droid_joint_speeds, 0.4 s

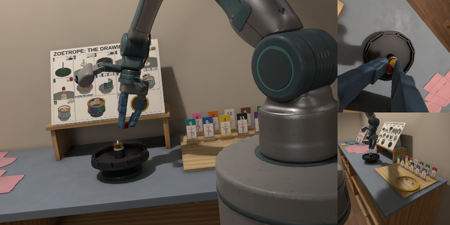R joints -37 41 94 23 43 -1, 479 415 906, -10 25 -96, -34 90 27, 15. Torso joints 179. Base. Camera -696 223 1213, 97 4 -23, 1 -99 -11

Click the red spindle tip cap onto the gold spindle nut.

[-0.07, 0.18, -0.20, 0.01, 0.09, -0.23, 0.89, 0.000, 0.000, 0.000, 0.000]
